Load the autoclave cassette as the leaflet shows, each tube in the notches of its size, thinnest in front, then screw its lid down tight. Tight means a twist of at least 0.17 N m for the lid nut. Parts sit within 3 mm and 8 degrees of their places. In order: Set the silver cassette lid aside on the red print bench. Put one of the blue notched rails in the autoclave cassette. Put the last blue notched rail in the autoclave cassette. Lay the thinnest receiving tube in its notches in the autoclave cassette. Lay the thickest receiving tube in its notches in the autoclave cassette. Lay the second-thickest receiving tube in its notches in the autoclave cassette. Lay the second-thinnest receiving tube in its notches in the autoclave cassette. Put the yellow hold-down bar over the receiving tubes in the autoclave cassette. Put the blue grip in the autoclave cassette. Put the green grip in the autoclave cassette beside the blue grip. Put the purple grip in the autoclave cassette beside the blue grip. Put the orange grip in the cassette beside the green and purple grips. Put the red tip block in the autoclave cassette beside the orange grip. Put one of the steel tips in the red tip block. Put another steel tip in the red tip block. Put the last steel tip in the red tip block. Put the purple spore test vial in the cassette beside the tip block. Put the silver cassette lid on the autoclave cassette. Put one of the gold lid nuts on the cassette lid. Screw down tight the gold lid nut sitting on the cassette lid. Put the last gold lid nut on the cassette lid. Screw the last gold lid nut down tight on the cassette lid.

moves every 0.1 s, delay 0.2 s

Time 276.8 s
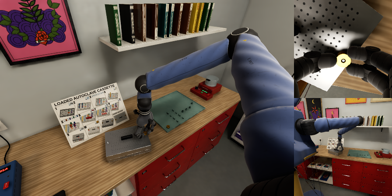C536 R497672391500600500576500565015t500479659i515515660m485516660e593537390

R500498499500551499500e504509500
R500498499500550500500
R500498499500550500500
R500498499500550500500e506508499
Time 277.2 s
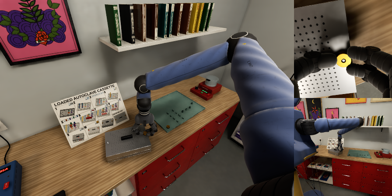C536 R497672391501600500600499498015t500479659i515515660m485516660e594540390

R500498498500550500500
R500498498501549500500
R500498498500549500500e505508499
R500498498500550500500
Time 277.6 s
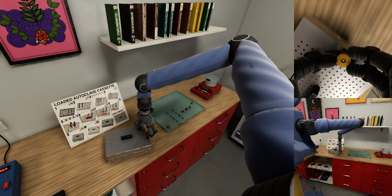C536 R497672391500600499573499432015t500479659i515515660m485516660e596543390

R500498498500550500500t500506497i500497498m500495498
R500498498500550500500e504508499
R500498498500551500500
R499498498500550499500
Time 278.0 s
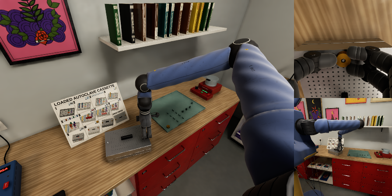C536 R498672391500600499510499401014t500479659i515515660m485516660e597546389

R500499498500550499500e502508500
R500499498500550500500
R500498498501550500500
R500498498501550500500e504507498
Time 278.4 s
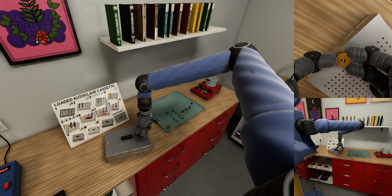C536 R498673391500600499441499419014t500479659i515515659m485516660e598550389

R499499498500550500500
R499498498500550500500
R499498498500549500500e502506500
R499498498500549499500
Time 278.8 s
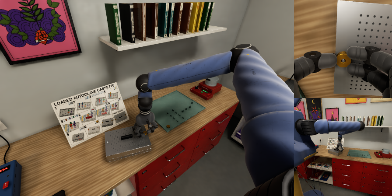C536 R498671391499600500402499479014t500479659i515515659m485517660e600551389

R499499498500550500500
R499500498500550500500
R499499498500550500500i500497500m500493497
R499499498500541500500t500503499i500499500m500496498e501501500
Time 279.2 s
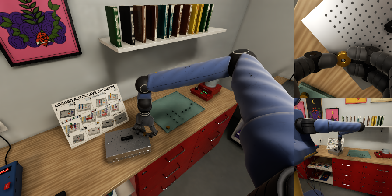C536 R497674391499600500413499549014t500480658i515515659m485517660e600557389

R499499498500523500500t500501500i500499500m500499500
Rt500499500i500501500m500501500
Rt500497500i500503500m500503500
Rt500496500i500505500m500504500
